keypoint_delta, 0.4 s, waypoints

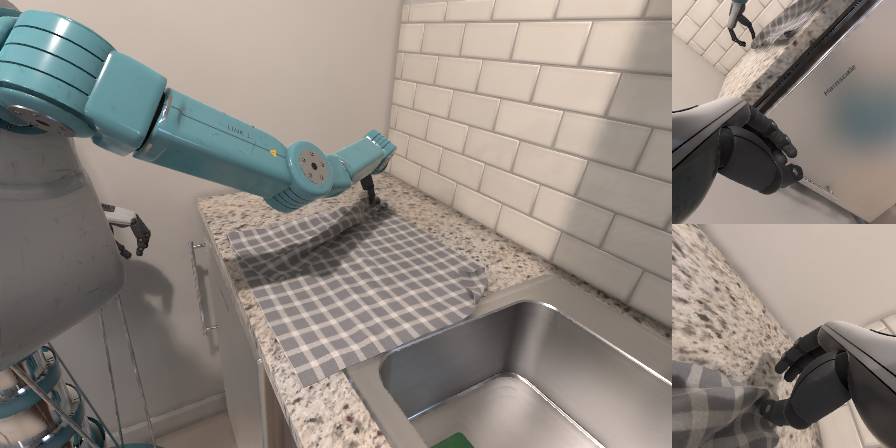R 108 370 929, 23 93 29, -19 -25 95, 35, tips 15 22 124, 21 72 125, 4 72 125. L -454 463 721, 16 98 7, -90 18 -41, 10, tips 15 -34 124, 21 -59 125, 4 -60 125. Camera 1324, 2 46 89, 100 -5 0

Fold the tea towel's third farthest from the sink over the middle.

R518471484484504483497508486t500500500m500500500 L500500500496501497504500501t500500500i500500500m500500500
